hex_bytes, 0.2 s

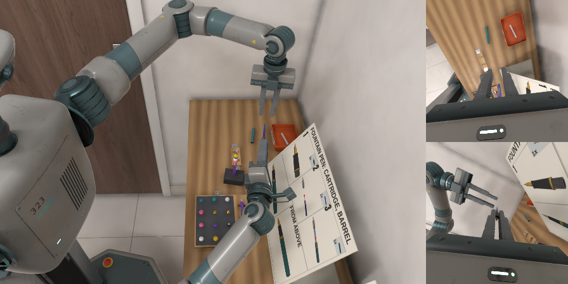R 165 751 678, 16 0 99, 27 96 -4, 9. L 186 733 814, 0 100 -1, 99 0 -17, 26. Base. Camera 978, 1 74 68, 100 -1 0

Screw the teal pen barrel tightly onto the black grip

800800800800800800FFF96179D96E7F47FC800CCC800800800
